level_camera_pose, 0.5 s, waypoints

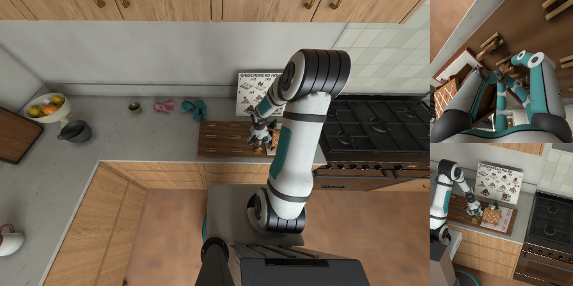R 282 779 485, 24 97 0, 2 0 100, 4, tips 0 -7 144, 41 -13 147, 6 10 143, -6 10 144, -37 -12 147. Camera 850, 0 86 51, 100 0 0
R570695371524597500502500600004t500500500i500500500m500500500r500500500l500500500

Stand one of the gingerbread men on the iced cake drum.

R571692372524597500502500600000t500513492m493490492r507490493
